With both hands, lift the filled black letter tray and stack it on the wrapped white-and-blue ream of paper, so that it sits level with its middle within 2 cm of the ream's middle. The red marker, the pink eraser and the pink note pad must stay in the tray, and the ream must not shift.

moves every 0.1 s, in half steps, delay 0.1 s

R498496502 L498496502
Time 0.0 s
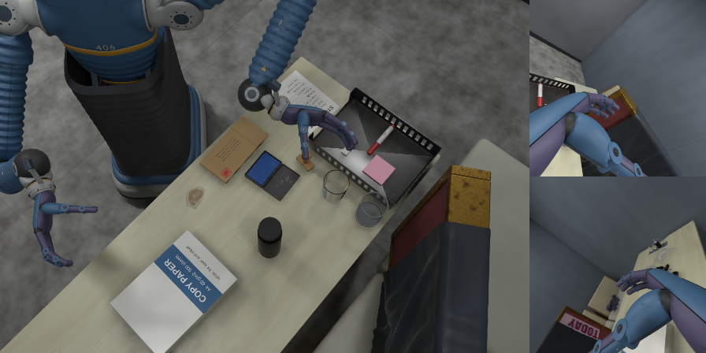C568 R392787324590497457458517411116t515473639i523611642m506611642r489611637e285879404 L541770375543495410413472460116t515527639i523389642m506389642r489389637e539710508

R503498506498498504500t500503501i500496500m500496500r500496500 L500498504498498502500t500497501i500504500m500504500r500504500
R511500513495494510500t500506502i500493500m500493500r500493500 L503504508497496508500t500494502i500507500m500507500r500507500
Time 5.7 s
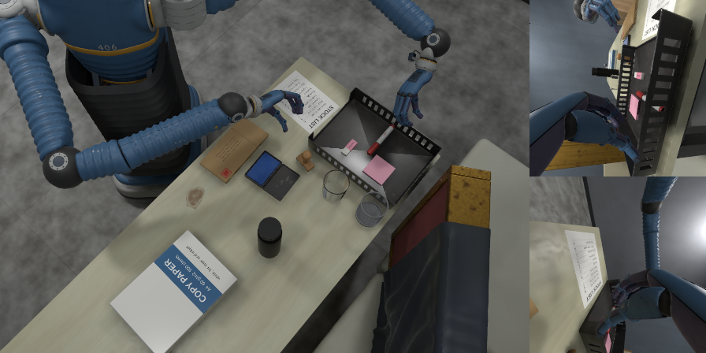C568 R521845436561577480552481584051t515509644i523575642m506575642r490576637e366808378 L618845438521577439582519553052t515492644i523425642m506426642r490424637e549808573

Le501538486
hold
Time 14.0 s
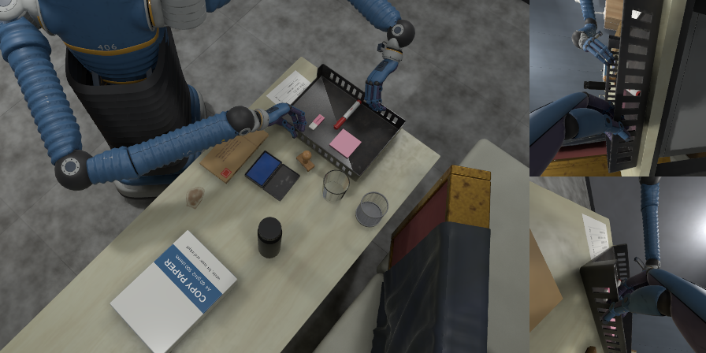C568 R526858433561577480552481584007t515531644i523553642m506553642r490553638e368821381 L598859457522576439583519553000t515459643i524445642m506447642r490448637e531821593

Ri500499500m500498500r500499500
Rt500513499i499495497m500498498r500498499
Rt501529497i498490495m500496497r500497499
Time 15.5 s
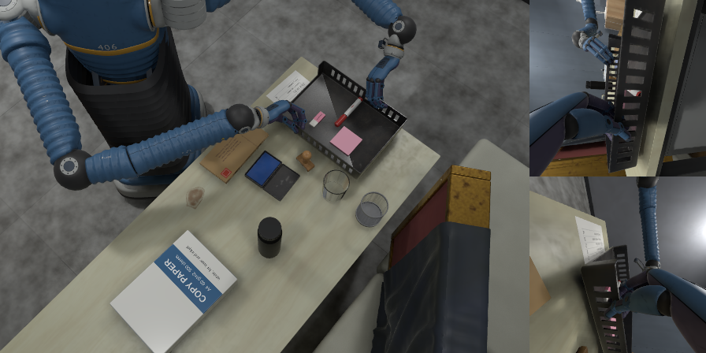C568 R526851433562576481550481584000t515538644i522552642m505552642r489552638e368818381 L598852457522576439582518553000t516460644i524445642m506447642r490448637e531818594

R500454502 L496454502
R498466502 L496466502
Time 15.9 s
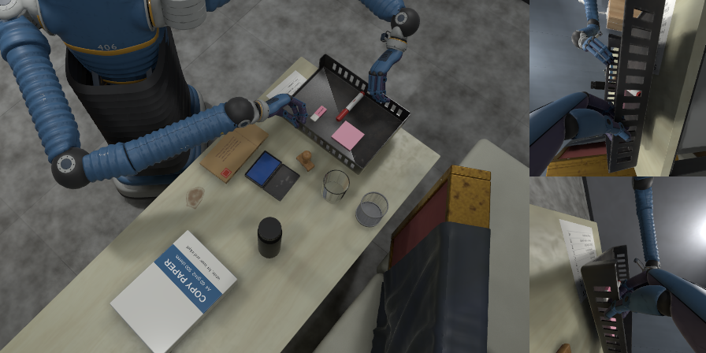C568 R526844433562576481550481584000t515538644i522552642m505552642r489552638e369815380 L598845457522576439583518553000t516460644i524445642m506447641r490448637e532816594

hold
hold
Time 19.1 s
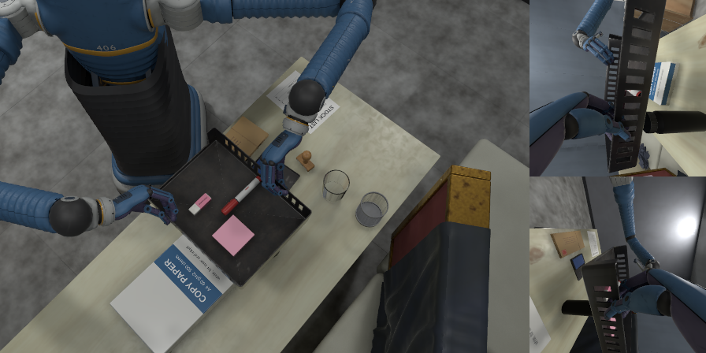C568 R438794333561576479553480582000t515538644i523552642m505552642r489552638e289794369 L511795355519577439584519550000t516460643i524445642m505447641r490448637e569790503

R425516421 L425514419
R427520421498504502500 L425518421
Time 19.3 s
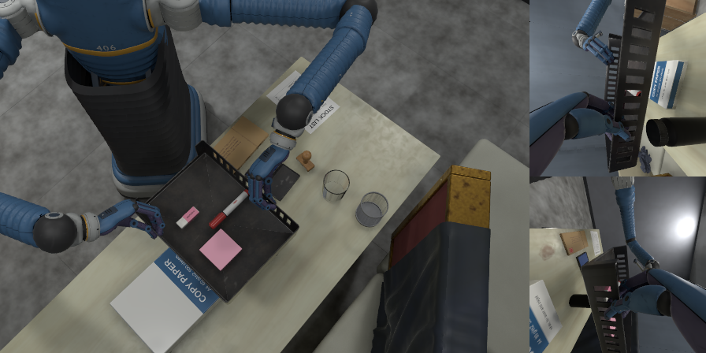C568 R430796324561576479553480582000t515538644i523552642m505552642r489552638e286796370 L503797346519577439585518550000t516460643i524445642m505447641r490448637e568791492

R427528423e484516504 L427524423498500500500e484510398
R429534425500506502500e485516505 L429532423498502500500e479510402
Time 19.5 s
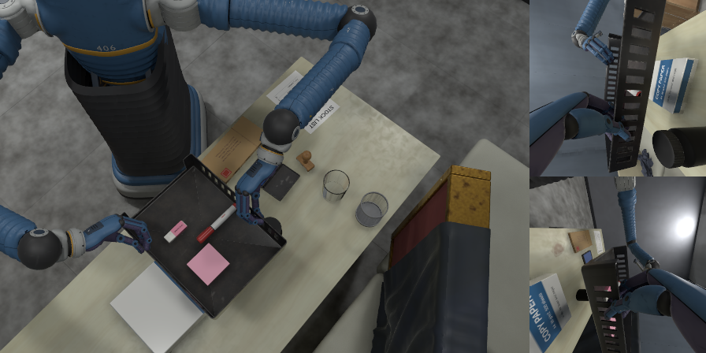C568 R423799316561576479553480582000t515538644i523552642m505552642r489552638e284798370 L496800337519577439585519550000t516460643i524445642m505447641r490448637e566792481

R432542429e489520505 L431542427e479514406
R436552432498504502500e494526503 L436554432
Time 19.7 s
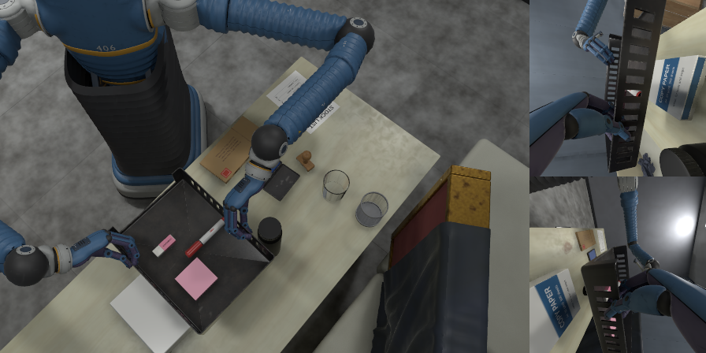C568 R416804308561576479554480582000t515538644i523552642m505552642r489552638e282800371 L489805329519577439585519549000t516460643i524445642m505447641r490448637e564793471

R442566438e496532504 L442566438
R449574447e498534504 L449574445
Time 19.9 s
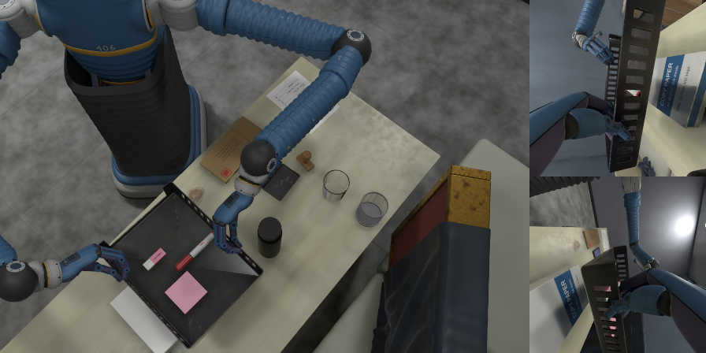C568 R410811301561576478554480582000t515538644i523552642m505552642r489552638e281804371 L483812322519577439585519549000t516460643i524445642m505447641r490448637e561796463

R462578460e502538504 L460576460
R474576473e504538504 L472574473
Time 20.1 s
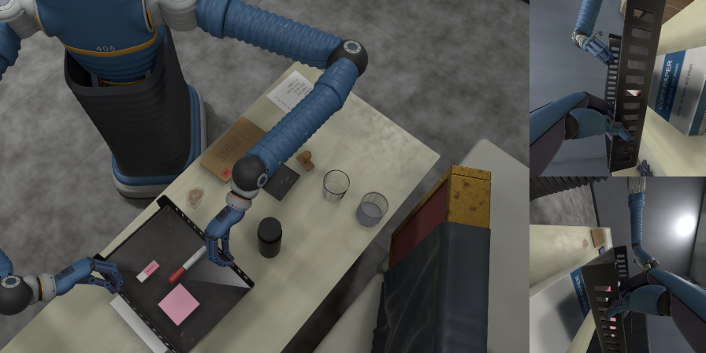C568 R405820296561576478554480582000t515538644i523552642m505552642r489552638e280808372 L478821317519577439585519549000t516460643i524445642m505447641r490448637e559799458

R485568487e504534504 L483566486
R490556495 L490554495
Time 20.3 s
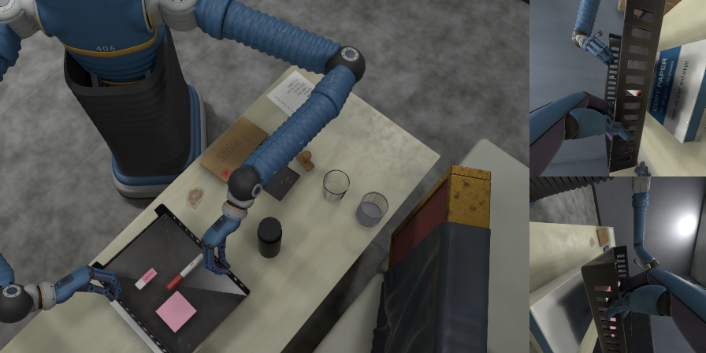C568 R404826295561576478554480582000t515538644i523552642m505552642r489552638e280810372 L477827315519577439585519549000t516460643i524445642m505447641r490448637e559800457

R496538500 L494538499
R498526500 L496524500
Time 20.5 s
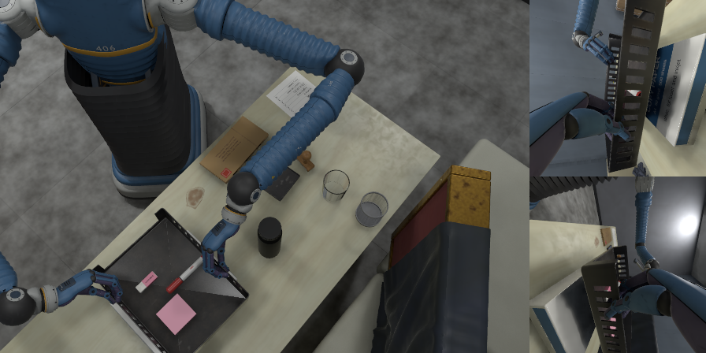C568 R403831294561576478554480582000t515538644i523552642m505552642r489552638e280813373 L476832315519577439585519549000t516460643i524445642m505447641r490448637e558802456

R498510502 L498510502
Lt502470493i496517492m500509496
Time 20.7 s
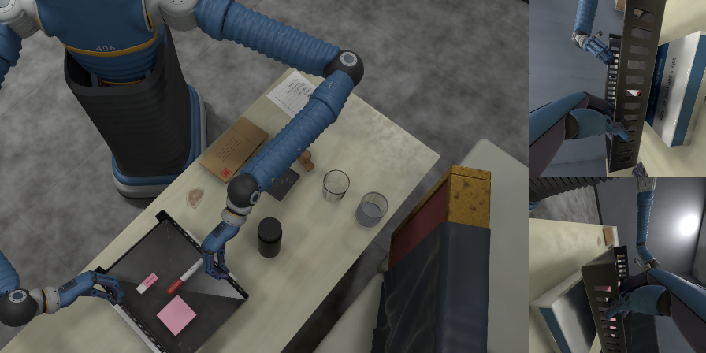C568 R403834294561576478554480582000t515538644i523552642m505552642r489552638e280815373 L476835314518577438585519549000t516460643i524445642m505447641r490448637e558803456

hold
hold
R496506502 L496504502
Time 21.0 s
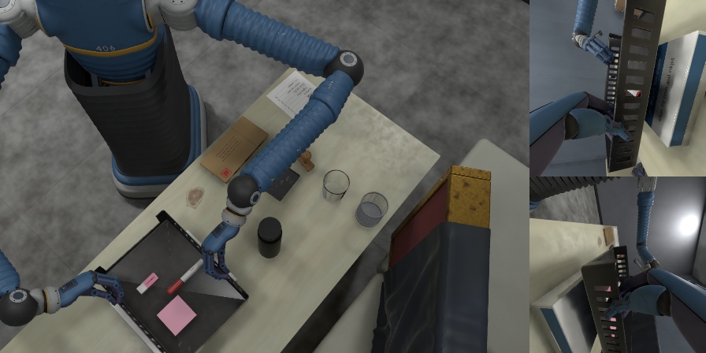C568 R403834294561576478554480582000t515538644i523552642m505552642r489552638e280815373 L476835314519577438585519549000t515459643i522445642m506447642r490448638e558804456

R494516501 L494514503
R494524501 L492524503
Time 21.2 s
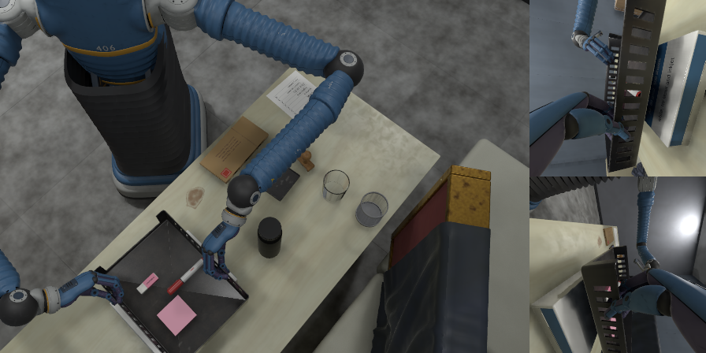C568 R403835294561576478554481582000t515538644i523552642m505552642r489552638e280815373 L476836314519577438585519549000t515459643i522445642m506447642r490448638e558804456

R496528502e504512502 L494526503
R496526502 L496526504
